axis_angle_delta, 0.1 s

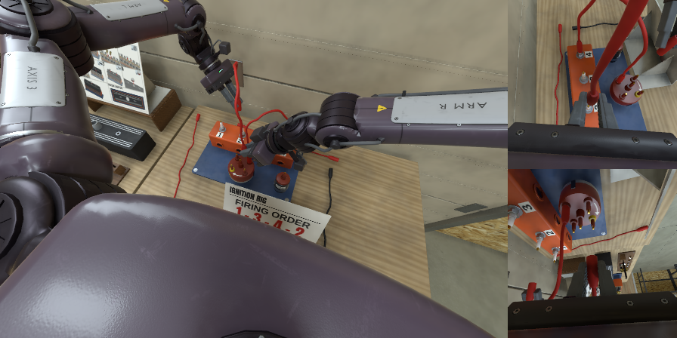R 389 163 1075, 5 67 -74, -100 8 0, 16. L 552 269 1086, -11 -64 -76, -98 18 0, 16. Base. Camera 117 28 1516, 44 18 -88, 38 -93 0

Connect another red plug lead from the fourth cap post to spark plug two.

right position: -0.1 0.6 -3.1; rotation: 0.68 -0.61 -0.41 0.2; gripper: 0.0
left position: 0.1 -0.1 -2.9; rotation: -0.06 0.05 -1.00 1.0; gripper: 0.0
base: 0.0 0.0 0.0
